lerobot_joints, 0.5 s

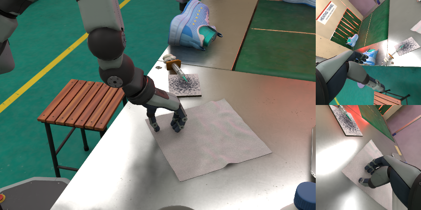R joints 134 2 -42 135 -43 28 -24, 404 -348 13, 0 0 -100, 99 -15 0, 28, tips 13 20 105, 18 61 105, 3 61 105, -10 61 102. L joints 159 -5 60 105 51 -23 19, 434 -49 235, 0 0 -100, -100 0 0, 81, tips 13 10 103, 18 -89 104, 3 -89 105, -11 -90 102. Torso joints 630. Camera 130 -946 543, 32 75 -58, 90 -43 -5
{"right_j1.pos": 133.8, "right_j2.pos": 1.7, "right_j3.pos": -42.4, "right_j4.pos": 134.6, "right_j5.pos": -42.7, "right_j6.pos": 28.2, "right_j7.pos": -24.4, "right_grip.pos": 35, "right_thumb_x.pos": 12.5, "right_thumb_y.pos": 20.0, "right_thumb_z.pos": 104.6, "right_index_x.pos": 17.5, "right_index_y.pos": 60.5, "right_index_z.pos": 105.1, "right_middle_x.pos": 3.5, "right_middle_y.pos": 60.6, "right_middle_z.pos": 105.1, "right_ring_x.pos": -10.4, "right_ring_y.pos": 60.8, "right_ring_z.pos": 102.3, "left_j1.pos": 159.5, "left_j2.pos": -4.8, "left_j3.pos": 60.2, "left_j4.pos": 105.1, "left_j5.pos": 50.7, "left_j6.pos": -23.4, "left_j7.pos": 19.4, "left_grip.pos": 100, "left_thumb_x.pos": 12.6, "left_thumb_y.pos": 10.3, "left_thumb_z.pos": 103.3, "left_index_x.pos": 17.8, "left_index_y.pos": -89.0, "left_index_z.pos": 104.3, "left_middle_x.pos": 3.4, "left_middle_y.pos": -89.5, "left_middle_z.pos": 105.3, "left_ring_x.pos": -10.6, "left_ring_y.pos": -90.1, "left_ring_z.pos": 102.1, "t1.pos": 630.1}

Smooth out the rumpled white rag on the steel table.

{"right_j1.pos": 134.3, "right_j2.pos": 3.9, "right_j3.pos": -43.1, "right_j4.pos": 136.3, "right_j5.pos": -44.6, "right_j6.pos": 28.9, "right_j7.pos": -30.2, "right_grip.pos": 40, "right_thumb_x.pos": 12.1, "right_thumb_y.pos": 15.8, "right_thumb_z.pos": 104.5, "right_index_x.pos": 17.6, "right_index_y.pos": 60.3, "right_index_z.pos": 105.3, "right_middle_x.pos": 3.7, "right_middle_y.pos": 60.3, "right_middle_z.pos": 105.1, "right_ring_x.pos": -10.4, "right_ring_y.pos": 60.8, "right_ring_z.pos": 102.3, "left_j1.pos": 159.5, "left_j2.pos": -4.8, "left_j3.pos": 60.2, "left_j4.pos": 105.0, "left_j5.pos": 50.7, "left_j6.pos": -23.5, "left_j7.pos": 19.4, "left_grip.pos": 100, "left_thumb_x.pos": 12.6, "left_thumb_y.pos": 10.3, "left_thumb_z.pos": 103.3, "left_index_x.pos": 17.8, "left_index_y.pos": -89.0, "left_index_z.pos": 104.3, "left_middle_x.pos": 3.4, "left_middle_y.pos": -89.5, "left_middle_z.pos": 105.3, "left_ring_x.pos": -10.6, "left_ring_y.pos": -90.1, "left_ring_z.pos": 102.1, "t1.pos": 630.0}
